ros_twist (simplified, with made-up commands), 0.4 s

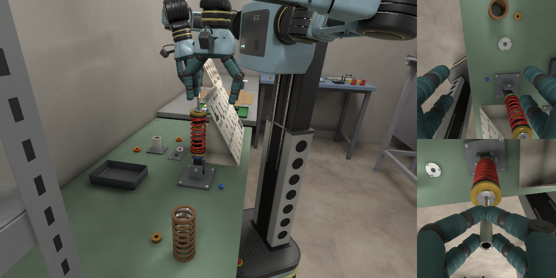R 354 70 367, -21 16 -97, -61 -79 0, 0, tips 19 -7 129, 19 5 128, -19 13 131, -19 -13 131. L 378 341 393, 0 -1 -100, 84 -55 0, 77, tips 19 47 131, 19 -47 131, -19 -47 131, -19 47 131. Base. Camera 550 828 511, -29 -87 -40, -95 31 3

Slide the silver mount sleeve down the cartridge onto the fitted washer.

right_twist: {linear: {x: 0.002, y: 0.001, z: -0.084}, angular: {x: 0.00, y: 0.00, z: 0.00}}
right_gripper: {position: 0.000}
right_thumb: {thumb_x: 0.000, thumb_y: 0.000, thumb_z: 0.000}
right_index: {index_x: 0.000, index_y: 0.000, index_z: 0.000}
right_middle: {middle_x: 0.000, middle_y: 0.000, middle_z: 0.000}
right_ring: {ring_x: 0.000, ring_y: 0.000, ring_z: 0.000}
left_twist: {linear: {x: 0.000, y: 0.000, z: 0.000}, angular: {x: 0.00, y: 0.00, z: 0.00}}
left_gripper: {position: 0.077}
left_thumb: {thumb_x: 0.000, thumb_y: 0.000, thumb_z: 0.000}
left_index: {index_x: 0.000, index_y: 0.000, index_z: 0.000}
left_middle: {middle_x: 0.000, middle_y: 0.000, middle_z: 0.000}
left_ring: {ring_x: 0.000, ring_y: 0.000, ring_z: 0.000}
cmd_vel: {linear: {x: 0.000, y: 0.000}, angular: {z: 0.000}}
